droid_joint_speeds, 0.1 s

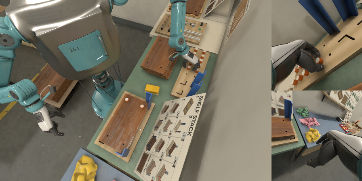R joints 11 50 -18 144 27 -95 68, 376 -252 180, 2 18 -98, 95 -31 -3, 47, tips 15 4 124, 15 89 126, 6 44 74. L joints 30 88 -73 109 10 -50 106, 352 545 44, 2 13 -99, -79 -61 -9, 37, tips 15 -21 125, 24 -72 125, 6 -73 125. Torso joints 362. Base. Camera 687 21 808, -42 16 -89, 47 88 -6

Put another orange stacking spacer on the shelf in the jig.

[0.02, -0.01, -0.01, 0.00, 0.00, -0.01, 0.00, 0.51, 0.000, 0.000, 0.000, 0.000, 0.000, 0.000, 0.000, 0.000, 0.000, 0.00, 0.00, 0.00, -0.01, 0.01, 0.01, -0.01, 0.62, 0.000, 0.000, 0.000, 0.000, 0.000, 0.000, 0.000, 0.000, 0.000, 0.000, 0.000, 0.000, 0.00]
